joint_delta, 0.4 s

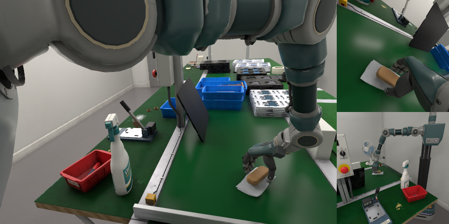R joints -2 93 -85 68 53 44 36, 181 -634 26, 1 -1 -100, 99 15 1, 56, tips 15 11 125, 22 82 126, 4 82 125, -12 83 122, -27 85 109. Torso joints 758. Camera -157 -122 485, 82 -45 -36, -51 -86 -7

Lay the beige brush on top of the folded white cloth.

R498585496580508506502507t500495500i500505500m500505500r500505500l500503501
